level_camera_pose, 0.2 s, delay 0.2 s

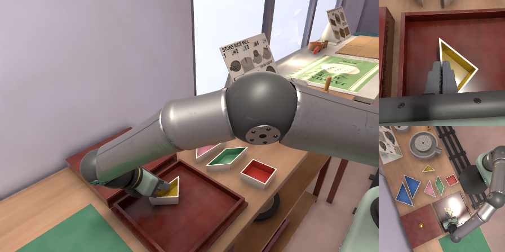R -94 499 493, 52 73 45, 71 -8 -70, 2. Base. Camera 554, -2 52 85, 100 5 0
R477625373552573545571492430002 B500500500

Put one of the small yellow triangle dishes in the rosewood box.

R477626373552573545571492430000
